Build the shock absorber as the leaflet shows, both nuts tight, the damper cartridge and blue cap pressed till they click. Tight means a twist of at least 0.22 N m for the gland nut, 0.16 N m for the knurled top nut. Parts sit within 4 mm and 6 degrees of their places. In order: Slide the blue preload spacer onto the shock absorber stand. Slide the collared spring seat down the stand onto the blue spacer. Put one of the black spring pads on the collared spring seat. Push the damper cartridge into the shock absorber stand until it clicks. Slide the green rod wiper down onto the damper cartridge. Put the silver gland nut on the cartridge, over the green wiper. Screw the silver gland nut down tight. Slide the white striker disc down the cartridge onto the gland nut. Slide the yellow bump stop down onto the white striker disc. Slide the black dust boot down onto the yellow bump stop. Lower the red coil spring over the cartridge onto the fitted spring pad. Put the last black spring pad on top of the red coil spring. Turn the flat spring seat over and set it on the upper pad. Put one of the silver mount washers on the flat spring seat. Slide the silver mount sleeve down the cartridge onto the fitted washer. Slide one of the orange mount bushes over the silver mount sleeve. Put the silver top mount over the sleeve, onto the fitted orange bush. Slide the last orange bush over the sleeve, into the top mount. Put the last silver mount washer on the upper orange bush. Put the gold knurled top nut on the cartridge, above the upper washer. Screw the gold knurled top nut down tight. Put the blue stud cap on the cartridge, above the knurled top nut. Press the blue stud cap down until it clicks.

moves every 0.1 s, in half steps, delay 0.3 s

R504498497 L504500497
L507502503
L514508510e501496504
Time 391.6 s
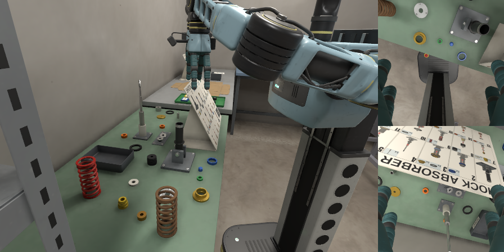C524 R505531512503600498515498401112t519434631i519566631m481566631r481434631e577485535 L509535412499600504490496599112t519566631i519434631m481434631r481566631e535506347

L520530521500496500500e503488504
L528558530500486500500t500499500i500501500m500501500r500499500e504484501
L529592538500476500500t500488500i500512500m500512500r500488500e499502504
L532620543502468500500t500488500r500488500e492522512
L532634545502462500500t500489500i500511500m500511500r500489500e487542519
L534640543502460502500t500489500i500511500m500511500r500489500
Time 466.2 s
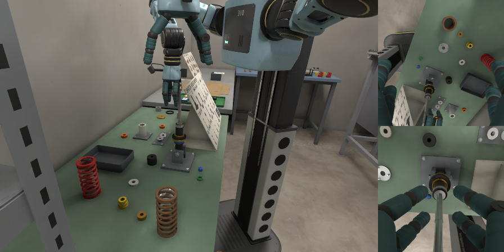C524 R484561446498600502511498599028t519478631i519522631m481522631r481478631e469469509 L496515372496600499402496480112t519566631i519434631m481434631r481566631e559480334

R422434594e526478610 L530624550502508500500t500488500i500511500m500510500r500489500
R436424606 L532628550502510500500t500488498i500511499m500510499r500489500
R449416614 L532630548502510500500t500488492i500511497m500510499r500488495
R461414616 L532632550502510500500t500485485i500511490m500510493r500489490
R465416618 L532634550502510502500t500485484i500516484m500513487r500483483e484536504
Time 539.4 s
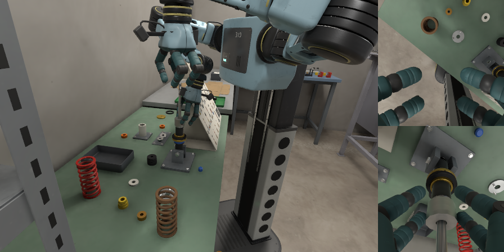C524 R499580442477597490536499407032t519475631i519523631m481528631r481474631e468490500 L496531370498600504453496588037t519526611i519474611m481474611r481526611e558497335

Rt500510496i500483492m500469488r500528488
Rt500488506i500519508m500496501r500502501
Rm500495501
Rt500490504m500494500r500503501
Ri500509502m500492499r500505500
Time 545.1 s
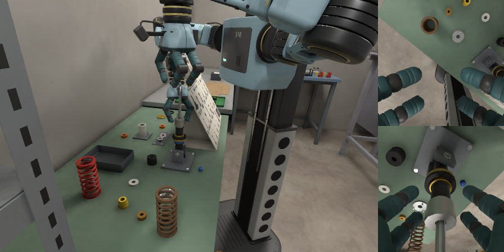C524 R493581448508597476596499528050t519467631i519533631m481533631r481468631e467498529 L496531370498600504453496588037t519526611i519474611m481474611r481526611e558497335

R484498492500396500500
R484498488500378500500
R486498484500370500500
R490498480498366500500
R494498478498366500500
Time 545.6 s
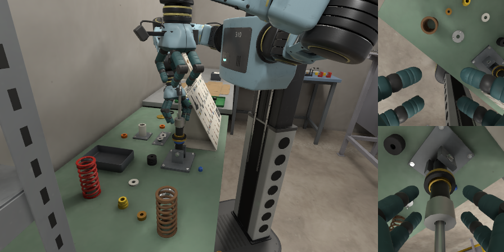C524 R491581448516597481580498559050t519467631i519533631m481533631r481467631e467498527 L496531370498600503453496588037t519526611i519474611m481474611r481526611e558497335

R500498476498366498500
R504498476500366498500e500508414
R510498476500366500500
R512498478500366500500
R516498480500366500500
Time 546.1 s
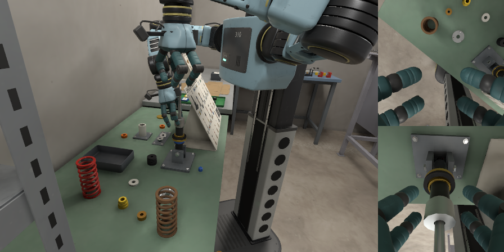C524 R487581445525597501504498600050t519467631i519533631m481533631r481467631e465502515 L496531370498600503453496588037t519526611i519474611m481474611r481526611e558497335

R520500484500366500500
R522500486498366500500
R524500490500366500500
R524498496500366500500
R526498500500368500500e514480462
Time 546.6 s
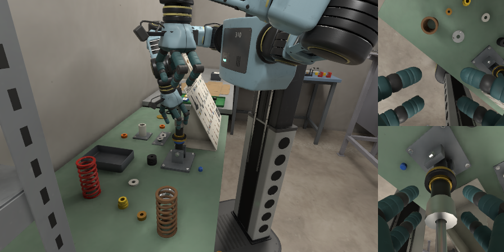C524 R488581439515597521423498564050t519467631i519533631m481533631r481467631e467503498 L496531370498600503453496588037t519526611i519474611m481474611r481526611e558497335

R526498506500368500500
R526498510500368500500
R524500514500366500500
R522500518500366500500
R518500522502366500500
